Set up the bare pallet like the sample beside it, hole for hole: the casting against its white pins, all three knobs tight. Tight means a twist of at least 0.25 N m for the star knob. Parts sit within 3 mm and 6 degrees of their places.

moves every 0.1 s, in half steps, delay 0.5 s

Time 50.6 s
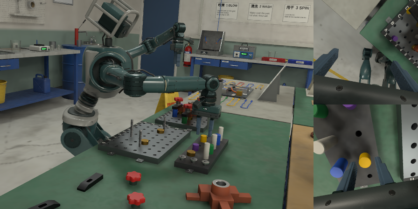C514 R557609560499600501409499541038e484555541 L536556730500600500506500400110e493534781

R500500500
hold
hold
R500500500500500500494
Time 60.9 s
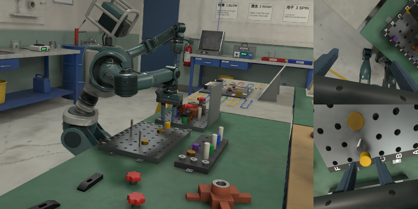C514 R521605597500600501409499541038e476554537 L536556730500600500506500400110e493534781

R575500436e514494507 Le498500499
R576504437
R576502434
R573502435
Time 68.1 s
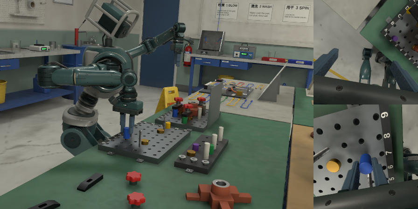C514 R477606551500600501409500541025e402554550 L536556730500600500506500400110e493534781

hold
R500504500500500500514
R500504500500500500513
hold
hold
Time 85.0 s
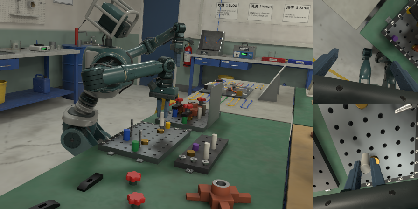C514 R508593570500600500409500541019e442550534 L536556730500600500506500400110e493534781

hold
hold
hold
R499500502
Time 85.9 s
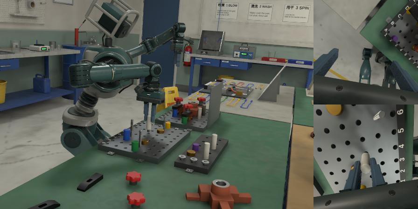C514 R499599574500600500409499541019e436548535 L536556730500600500506500400110e493534781

R500510500
R500510500
R500510500
R499510502
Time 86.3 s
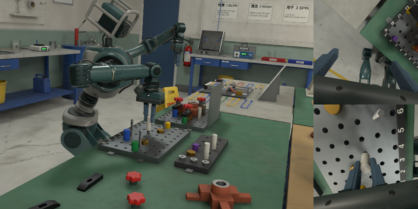C514 R499601574500600500409500541019e436548535 L536556730500600500506500400110e493534781

R499506502
R500504500
hold
hold
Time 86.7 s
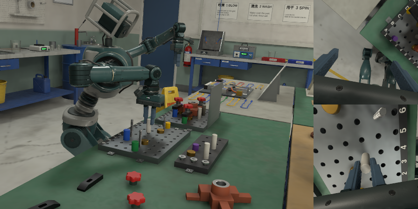C514 R499603574500600500409500541019e436548535 L536556730500600500506500400110e493534781

R502504501500500500515
R502504501500500500513
hold
hold
R498494499
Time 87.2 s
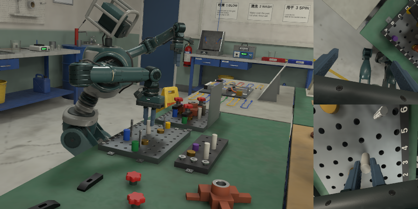C514 R499604574500600500409500541019e436548535 L536556730500600500506500400110e493534781

R498482499
R500468500
R500460500
R500466500
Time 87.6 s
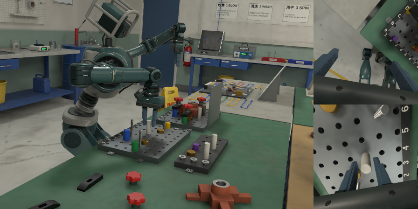C514 R499605574500600500409500541032e436548535 L536556730500600500506500400110e493534781

hold
hold
hold
R501500498
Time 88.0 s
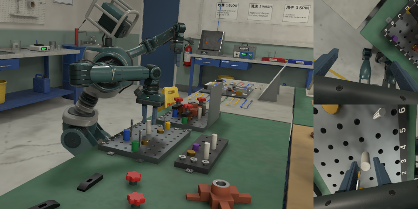C514 R499600574500600500409500541032e436548535 L536556730500600500506500400110e492534781

R504498497
R517486492
R534476485
R555478473
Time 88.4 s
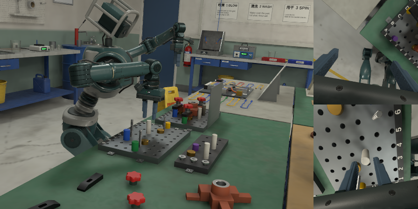C514 R499597574500600500409500541032e436548535 L536556730500600500506500400110e492534781

R573486464
R581492459
R584494458
R585494456
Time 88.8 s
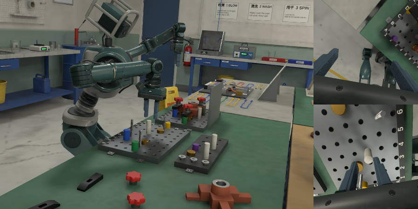C514 R503594572500600500409500541032e439549534 L536556730500600500506500400110e492534781

R587494457
R587496457
R587498457
R586496454e571510518
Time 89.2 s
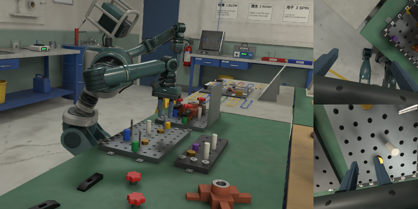C514 R519591564499600500409499541032e453552533 L536556730500600500506500400110e493534781

R585494452e572506521
R587494453e575506529
R585502456e576504531
R569526466
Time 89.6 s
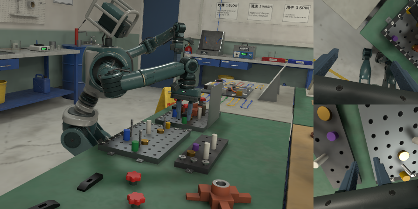C514 R538590555499600501409499541032e469556535 L536556730500600500506500400110e492534781

R550548475
R527556484
R512552494
R503540499
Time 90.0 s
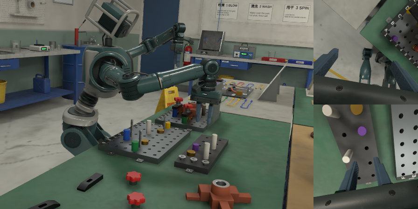C514 R556590545499600501409499541032e485557541 L536556730500600500506500400110e492534781

R500526500
R500514500
R500506500
hold
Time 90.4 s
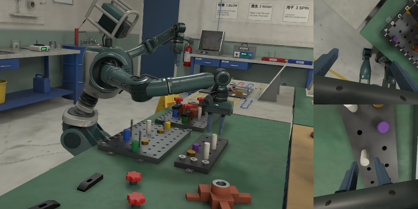C514 R563601541499600500409499541032e490560544 L536556730500600500506500400110e493534781

hold
R500500500500500500494
hold
R502498501
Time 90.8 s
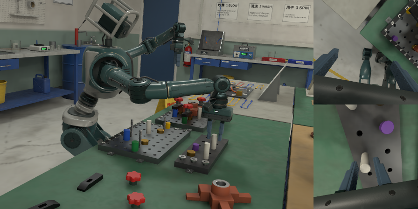C514 R563605541500600500409500541032e489561544 L536556730500600500506500400110e493534781

hold
hold
R500500500500500500474
hold
hold
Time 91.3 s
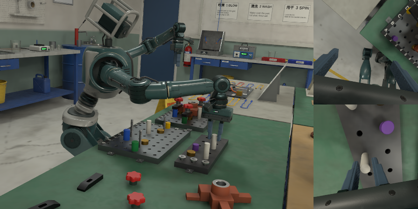C514 R563605541500600500409500541026e489561544 L536556730500600500506500400110e493534781

hold
hold
hold
R500492500
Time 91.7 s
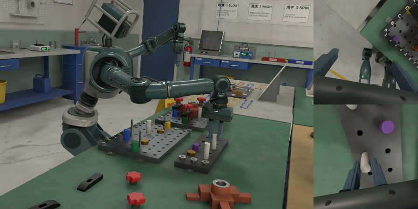C514 R563604541500600500409500541020e490561544 L536556730500600500506500400110e493534781

R500482500
R500474500
R499472502
R496466503
R490464506
R471470515
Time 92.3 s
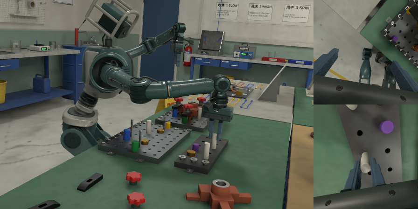C514 R563603541500600500409500541019e490561544 L536556730500600500506500400110e493534781

R450482527
R432492536
R420498542
R415500544
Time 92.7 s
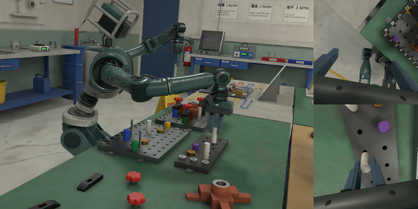C514 R563596542500600500409500541019e490559544 L537556730500600500506500400110e493534781

R415500544
R415498544
R415498544
R423498541
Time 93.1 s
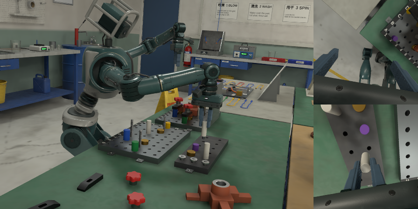C514 R549594549500600499409500541019e478558538 L536556730500600500506500400110e493534781

R432500536
R446508530
R458518522
R476522513
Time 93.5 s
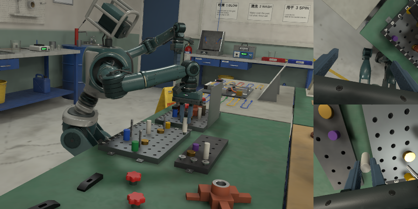C514 R531594559500600500409500541019e462555534 L536556730500600500506500400110e493534781

R489520504
R497514501
hold
hold
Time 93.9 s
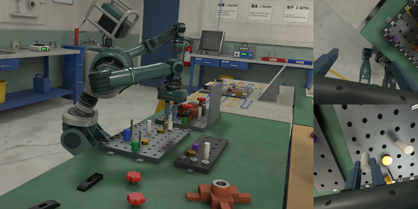C514 R519595565500600500409500541019e453552533 L536556730500600500506500400110e493534781

hold
R500500500
R500504500
R498508499
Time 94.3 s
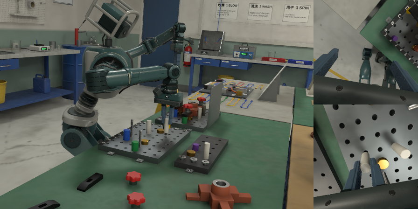C514 R518599566500600500409500541019e451552533 L536556730500600500506500400110e493534781

R500510500
R500510500
R500510500
R498510499
R500510500
R500510500
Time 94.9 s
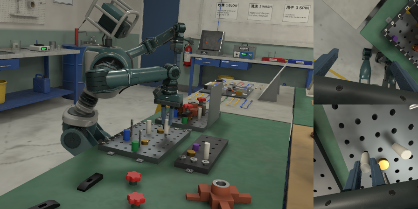C514 R518600566500600500409500541019e451552533 L536556730500600500506500400110e493534781

R500510500
R500506500
R500504500
hold
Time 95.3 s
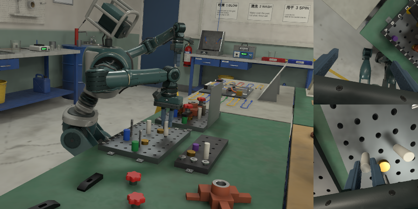C514 R517602566500600500409500541019e450552533 L536556730500600500506500400110e493534781

hold
R500504500500500500515
R500504500500500500513
hold
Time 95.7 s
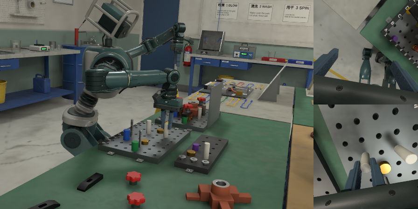C514 R518604566500600500409500541019e450551533 L536556730500600500506500400110e493534781

hold
R499494502
R499482502
R502470501
R503460499
R500466500
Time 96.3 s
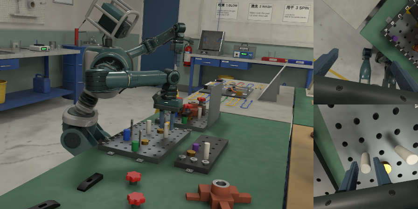C514 R518604566500600500409500541032e450552533 L536556730500600500506500400110e493534781

R500484500
hold
hold
hold
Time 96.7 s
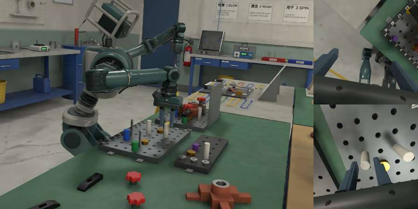C514 R518600566500600500409500541032e451552533 L536556730500600500506500400110e493534781

R510486485
R522472468
R535474450
R544484435
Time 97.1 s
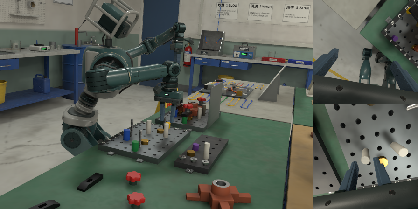C514 R518596566500600500409500541032e451552533 L536556730500600500506500400110e493534781

R550492426
R554494424
R556494423
R557494421
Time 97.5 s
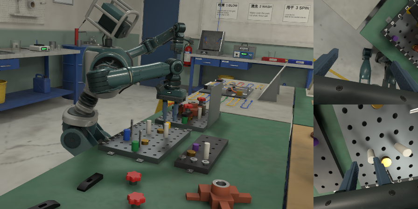C514 R522592560500600500409500541032e454552533 L536556730500600500506500400110e493534781

R554492419e550506511
R551492420e553502510
R551496420e559502515
R551504425
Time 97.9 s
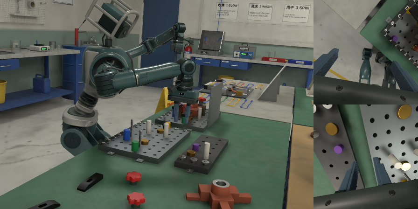C514 R533590543499600501409499541032e462555534 L536556730500600500506500400110e493534781

R542526440
R531548457
R518556475
R510552489
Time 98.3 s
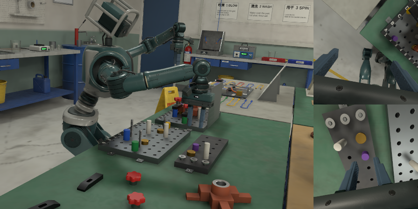C514 R544589526499600501409499541032e474556537 L536556730500600500506500400110e492534781

R502540496
R501528498
R500516500
hold
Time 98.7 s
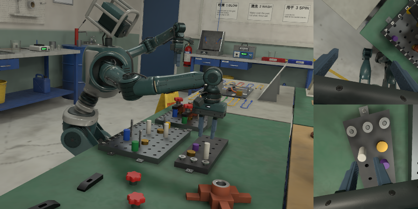C514 R551597517499600501409499541032e482558540 L536556730500600500506500400110e492534781

R500500500
hold
hold
R501502498500500500494
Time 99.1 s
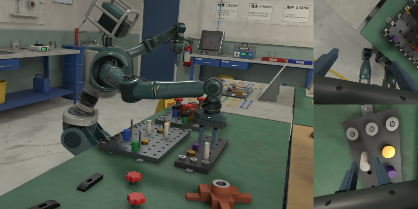C514 R552604516500600500409500541032e481560540 L536556730500600500506500400110e492534781

R502506496500500500468
hold
hold
hold
hold
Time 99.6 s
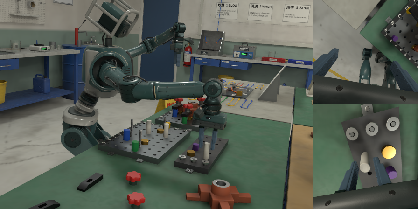C514 R552604516500600500409500541027e481560540 L536556730500600500506500400110e492534781

hold
R501492498
R501482498
R501472498
R500470500
R497462501
R494456504
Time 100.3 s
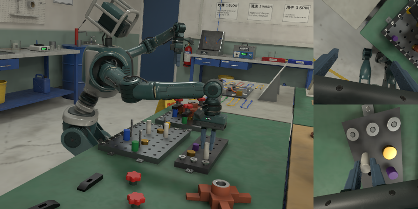C514 R552605516500600500409500541019e482560540 L536556730500600500506500400110e492534781

R474460518
R450472536
R432486550
R424494557
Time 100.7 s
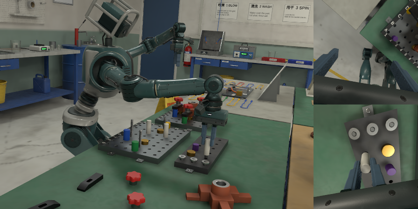C514 R552599516500600500409500541019e482558540 L536556730500600500506500400110e492534781

R422498558
R420500557
R417500558e414480495
R416500560e416482500
